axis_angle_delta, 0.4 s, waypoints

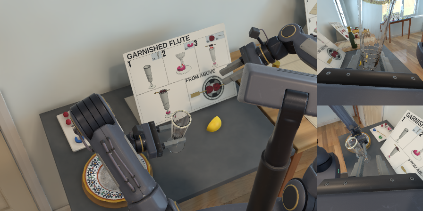R 442 -63 326, 8 82 -57, 100 -9 0, 31. L 397 86 136, 12 -99 -1, -96 -12 -26, 42. Base. Camera -421 273 1150, 68 -10 -72, -17 -99 -2

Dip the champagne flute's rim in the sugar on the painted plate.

left position: 0.3 -2.0 -3.2; rotation: -0.16 0.99 -0.01 15.0; gripper: 3.8
base: 0.0 0.0 0.0
